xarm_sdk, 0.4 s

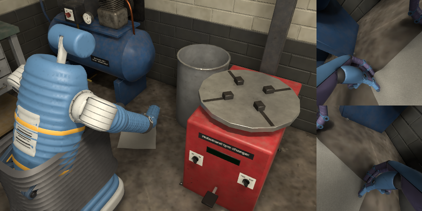R 921 31 16, -8 -5 -100, 85 51 -10, 29, tips 15 20 145, 23 63 142, 6 64 142, -9 31 71. L 800 238 17, -8 -5 -100, -87 -48 9, 29, tips 15 -20 144, 24 -64 142, 6 -64 142, -9 -31 71. Camera -512 -952 1584, 66 43 -62, 54 -84 -1
right.set_servo_cartesian([921.3, 31.0, 16.1, -174.5, -0.1, 121.0])
right.set_gripper_position(210)
right.move_thumb(14.8, 19.9, 144.8)
right.move_index(23.5, 63.4, 141.7)
right.move_middle(6.2, 63.7, 142.2)
right.move_ring(-8.7, 31.4, 70.7)
left.set_servo_cartesian([799.8, 237.8, 16.6, 174.6, 0.0, -61.1])
left.set_gripper_position(210)
left.move_thumb(14.7, -20.3, 144.4)
left.move_index(23.5, -64.0, 142.2)
left.move_middle(6.2, -64.2, 142.2)
left.move_ring(-8.6, -31.3, 70.6)

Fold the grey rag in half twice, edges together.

right.set_servo_cartesian([920.8, 30.7, 13.7, -174.5, -0.1, 121.0])
right.set_gripper_position(205)
right.move_thumb(14.8, 19.7, 144.1)
right.move_index(23.4, 62.4, 142.6)
right.move_middle(6.1, 62.0, 142.0)
right.move_ring(-8.7, 31.2, 70.9)
left.set_servo_cartesian([799.0, 237.9, 14.6, 174.7, 0.0, -61.1])
left.set_gripper_position(213)
left.move_thumb(14.6, -20.7, 144.4)
left.move_index(23.6, -62.3, 141.9)
left.move_middle(6.3, -62.0, 142.3)
left.move_ring(-8.6, -30.7, 70.3)
